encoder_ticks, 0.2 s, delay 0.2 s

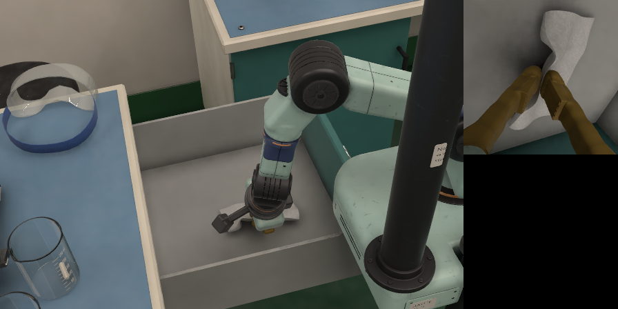R joints -76 59 111 -85 26 68, 225 258 29, 44 0 -90, 90 0 44, 2. Torso joints 580. Camera -449 408 889, 70 -11 -71, -23 -97 -7
1187,2718,3316,1086,2339,2825,2,580

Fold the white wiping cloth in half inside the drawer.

1181,2699,3332,1098,2340,2817,46,580
